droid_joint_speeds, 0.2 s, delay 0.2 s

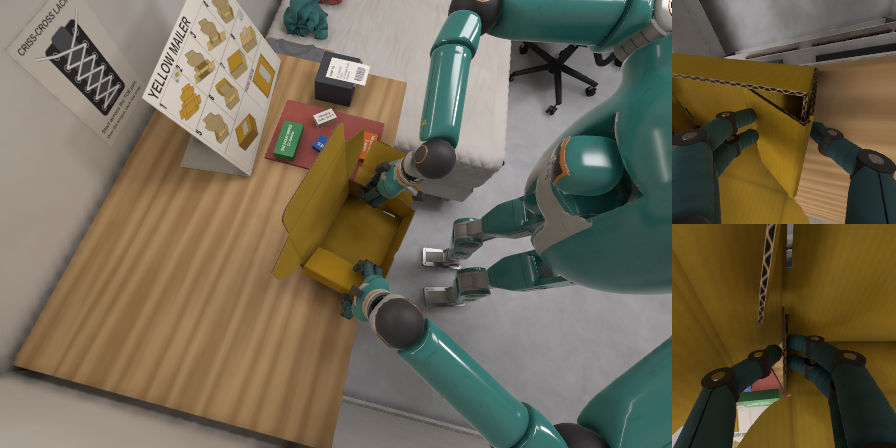R joints 94 32 -88 95 61 -82 19, 519 -38 59, 39 -15 -91, 36 93 0, 3, tips 0 -10 145, 12 10 146, -12 10 146. L joints 58 56 -42 92 79 -71 -76, 548 198 60, 20 -37 -91, 45 86 -25, 50, tips 0 33 145, 12 -35 147, -12 -34 146. Torso joints 469. Base. Camera 615 307 741, -3 -35 -94, -100 -5 5

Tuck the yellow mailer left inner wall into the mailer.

[0.06, 0.02, 0.31, -0.18, 0.18, 0.27, -0.19, 0.84, 0.000, -0.003, 0.000, 0.000, -0.002, 0.000, 0.000, 0.003, 0.000, 0.01, 0.00, 0.00, 0.01, 0.00, -0.01, 0.01, 0.74, 0.000, 0.000, 0.000, 0.000, 0.000, 0.000, 0.000, 0.000, 0.000, -0.002, 0.000, 0.000, 0.00]
